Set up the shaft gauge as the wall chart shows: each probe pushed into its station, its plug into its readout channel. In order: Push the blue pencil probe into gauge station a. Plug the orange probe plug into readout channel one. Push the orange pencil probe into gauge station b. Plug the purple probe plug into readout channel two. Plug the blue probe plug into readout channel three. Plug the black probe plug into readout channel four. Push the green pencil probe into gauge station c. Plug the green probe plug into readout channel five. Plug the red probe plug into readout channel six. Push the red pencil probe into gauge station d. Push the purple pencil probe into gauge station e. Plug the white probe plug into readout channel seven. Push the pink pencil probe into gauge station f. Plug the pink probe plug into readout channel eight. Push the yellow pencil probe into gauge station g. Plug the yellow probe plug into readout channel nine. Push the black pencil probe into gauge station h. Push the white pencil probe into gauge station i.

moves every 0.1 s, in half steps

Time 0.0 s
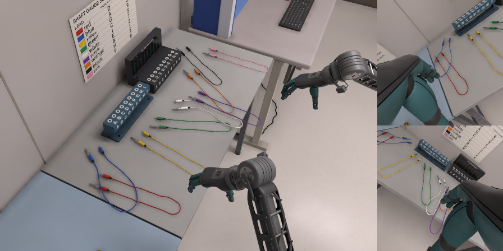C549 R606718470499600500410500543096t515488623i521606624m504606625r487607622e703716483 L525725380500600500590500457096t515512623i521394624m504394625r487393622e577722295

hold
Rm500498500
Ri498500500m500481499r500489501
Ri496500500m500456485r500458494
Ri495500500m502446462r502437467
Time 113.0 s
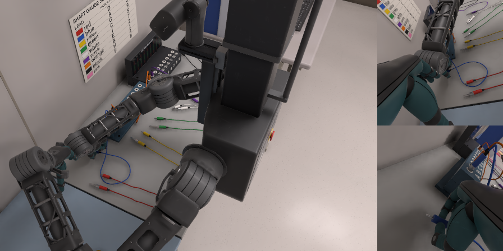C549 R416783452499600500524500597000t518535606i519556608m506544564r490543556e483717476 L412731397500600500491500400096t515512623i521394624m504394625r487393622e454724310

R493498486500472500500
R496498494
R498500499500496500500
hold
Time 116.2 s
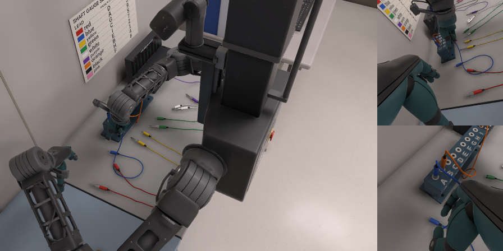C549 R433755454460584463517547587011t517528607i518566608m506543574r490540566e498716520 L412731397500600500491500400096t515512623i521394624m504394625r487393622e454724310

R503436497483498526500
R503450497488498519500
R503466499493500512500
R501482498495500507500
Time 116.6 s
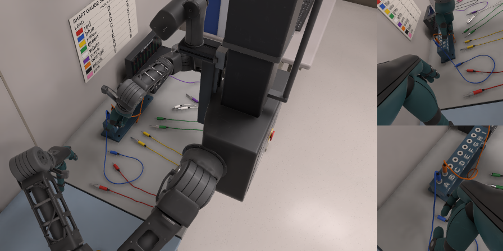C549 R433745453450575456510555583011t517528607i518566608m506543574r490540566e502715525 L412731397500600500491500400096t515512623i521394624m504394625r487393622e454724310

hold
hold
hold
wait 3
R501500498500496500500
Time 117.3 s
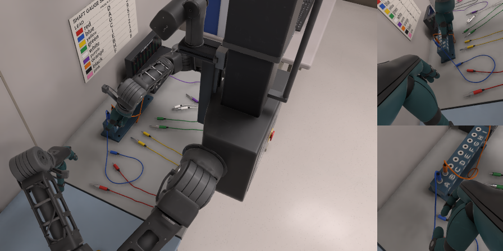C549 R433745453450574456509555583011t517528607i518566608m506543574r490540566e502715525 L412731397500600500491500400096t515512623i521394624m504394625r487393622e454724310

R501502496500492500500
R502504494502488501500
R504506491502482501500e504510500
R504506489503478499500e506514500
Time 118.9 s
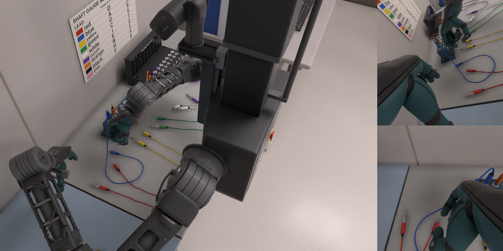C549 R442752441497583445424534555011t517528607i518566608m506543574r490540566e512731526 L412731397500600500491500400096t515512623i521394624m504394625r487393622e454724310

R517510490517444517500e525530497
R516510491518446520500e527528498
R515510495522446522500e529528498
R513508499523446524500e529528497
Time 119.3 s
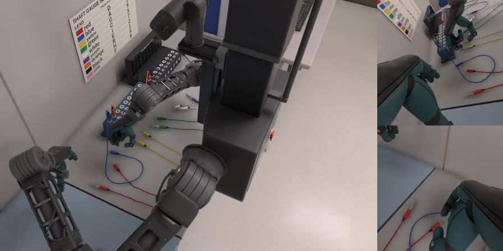C549 R446754440505590456405518527011t517528607i518566608m506543574r490540566e518737525 L412731397500600500491500400096t515512623i521394624m504394625r487393622e454724310

R513508501523446524500e529528497
R512508503525446525500e529526497
R509508504528450528500e531526497
R509508506529452531500e532524495
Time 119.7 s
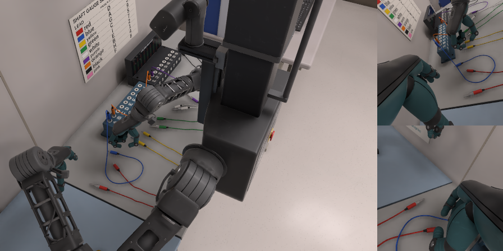C549 R448756441499597478402495483011t517528607i518566608m506543574r490540566e524743524 L412731397500600500491500400096t515512623i521394624m504394625r487393622e454724310

R508506507529454531500e532524495
R504504510529456529500e530522495
R503502510529458529500e530520495
R500502511531460530500e530518495
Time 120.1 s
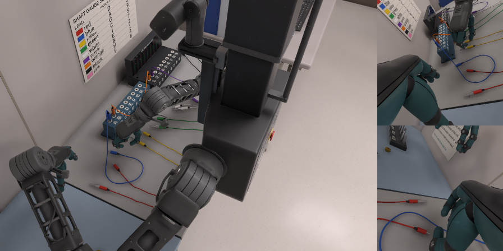C549 R449757444481598497416482449011t517528607i518566608m506543574r490540566e531748523 L412731397500600500491500400096t515512623i521394624m504394625r487393622e454724310

R502502512531462530500e530518495
R500498511529466529500e529518497
R500498511529470529500e527516496
R499496513530472527500e526514495
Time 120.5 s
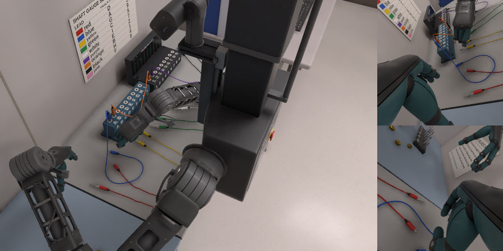C549 R448757447458590511437480425011t517528607i518566608m506543574r490540566e537752522 L412731397500600500491500400096t515512623i521394624m504394625r487393622e454724310

R500496511529474524500e524512494
R498496510527476524500e523510496
R498494510523478522500e521508496
R498494510522482520500e520508497
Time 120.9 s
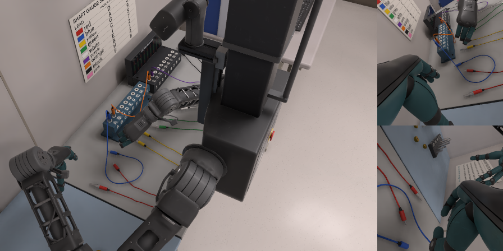C549 R447755450440578519455487411011t517528607i518566608m506543574r490540566e543754522 L412731397500600500491500400096t515512623i521394624m504394625r487393622e454724310

R499496508521484517500e517506496
R498496506519486516500e514506497
R499494504516490515500e512506496
R500494504513492511500e512504498
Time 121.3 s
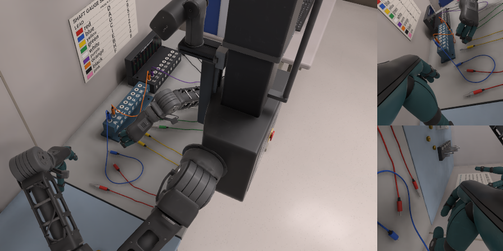C549 R446754451429567523466496406011t517528607i518566608m506543574r490540566e546755521 L412731397500600500491500400096t515512623i521394624m504394625r487393622e454724310

R500496504510492508500
R499498502509494506500e505502498
R499498502505498504500
hold
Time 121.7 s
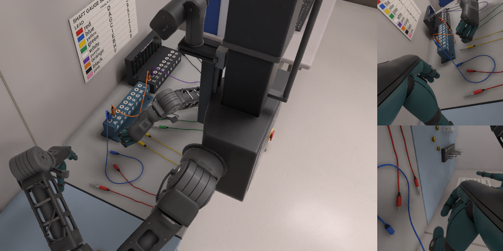C549 R446753452425562524470500405011t517528607i518566608m506543574r490540566e547755521 L412731397500600500491500400096t515512623i521394624m504394625r487393622e454724310

R500502500500500500500
hold
R500500500
R500500500
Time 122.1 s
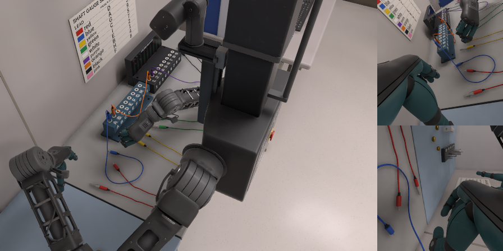C549 R446753452425561524470500405011t517528607i518566608m506543574r490540566e547755521 L412731397500600500491500400096t515512623i521394624m504394625r487393622e454724310

R488504504
R474512507
R460520510
R452530513
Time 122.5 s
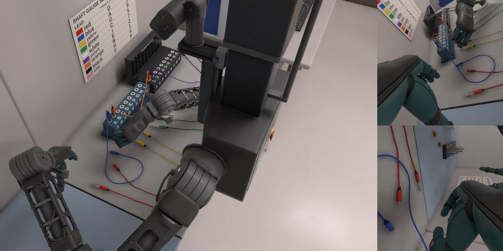C549 R439756454425562524470500405011t517528607i518566608m506543574r490540566e545755520 L412731397500600500491500400096t515512623i521394624m504394625r487393622e454724310

R454546514
R459562512
R471566508
R483560504
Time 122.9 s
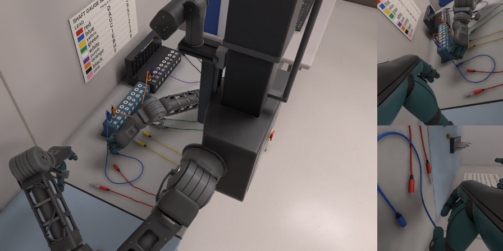C549 R431769456425562524470500405011t517528607i518566608m506543574r490540566e544756519 L412731397500600500491500400096t515512623i521394624m504394625r487393622e454724310

R490548503
R493536501
R495522502
hold
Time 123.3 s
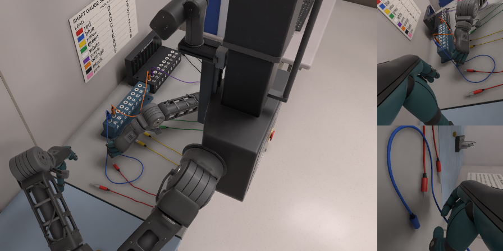C549 R430776457425562524470500405011t517528607i518566608m506543574r490540566e545757518 L412731397500600500491500400096t515512623i521394624m504394625r487393622e454724310

hold
hold
R500518504500496500500
R499536508
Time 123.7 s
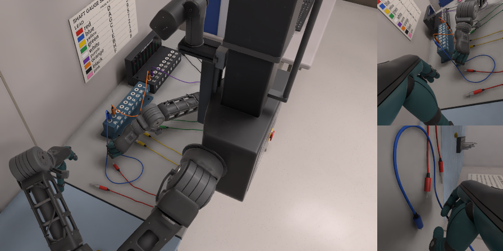C549 R430779457424562523471500404011t517528607i518566608m506543574r490540566e545756519 L412731397500600500491500400096t515512623i521394624m504394625r487393622e455724310

R501542509500496500500
R500542504e510504497
R499534502e507508494
R500526500e504506495
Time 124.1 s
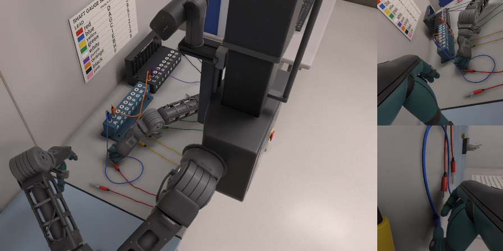C549 R430787458424561522473500404011t517528607i518566608m506543574r490540566e547757519 L412731397500600500491500400096t515512623i521394624m504394625r487393622e454724310

R500514500e501502496
Re501500498
hold
Rt500505500i500495500
hold
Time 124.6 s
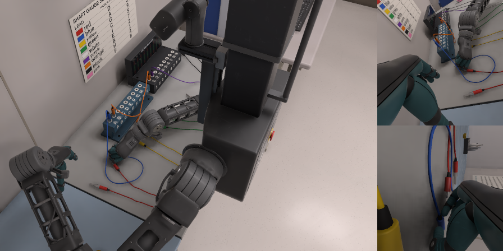C549 R430788458424561522473500404010t517529607i517565608m506543574r490540566e547757518 L412731397500600500491500400096t515512623i521394624m504394625r487393622e454724310

Ri500495500
Ri500495500
Rt500501500i500495500
Rt501502500i501495500
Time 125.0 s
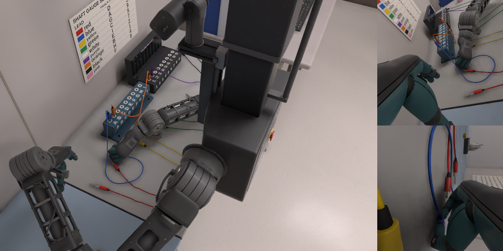C549 R430788458424561522473500404003t517533607i518559608m506543574r490540566e547757518 L412731397500600500491500400096t515512623i521394624m504394625r487393622e454724310

Rt500500499i500498499
Rt501506496i501494496m500500498r500501498
Rt501511494i502490493m500500497r500500497
Rt501509496i502492495m500500497r500500497
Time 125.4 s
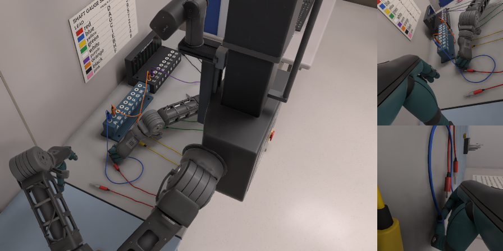C549 R430788458424561522473500404001t517534606i518557607m507543572r490540565e547757518 L412731397500600500491500400096t515512623i521394624m504394625r487393622e454724310

Rt501505498i501494497m500500497r500500497
Rt501505497m500500497r500500497
Rm500500497r500500497
Rm500500497r500500497
